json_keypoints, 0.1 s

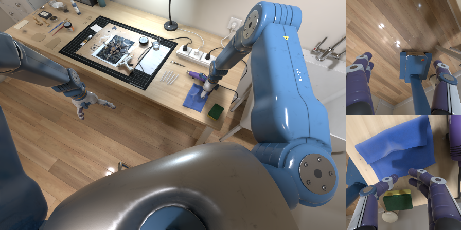R 534 -363 828, 4 5 -100, 49 -87 -2, 21, tips 0 -19 146, 12 18 147, -12 18 146. L 546 225 950, 0 0 -100, 0 -100 0, 126, tips 0 75 145, 12 -74 147, -12 -74 147. Camera 139 -19 1584, 39 -14 -91, -31 -95 1
{"right": {"points": [529.2, -368.7, 947.8, 523.8, -345.2, 828.5, 543.5, -380.6, 827.5], "thumb": [0.0, -19.4, 145.5], "index": [11.5, 18.4, 147.0], "middle": [-11.5, 18.2, 146.5]}, "left": {"points": [546.0, 224.9, 1070.0, 545.7, 151.7, 950.1, 545.8, 297.8, 949.9], "thumb": [0.0, 75.2, 145.4], "index": [11.5, -74.1, 146.5], "middle": [-11.5, -74.1, 146.5]}}

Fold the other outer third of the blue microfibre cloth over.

{"right": {"points": [526.1, -372.6, 944.7, 528.4, -347.8, 825.5, 529.9, -388.6, 824.1], "thumb": [0.0, -19.5, 145.3], "index": [11.5, 18.9, 146.4], "middle": [-11.5, 18.1, 146.4]}, "left": {"points": [545.6, 224.9, 1069.9, 545.5, 151.7, 950.0, 545.6, 297.8, 949.8]}}
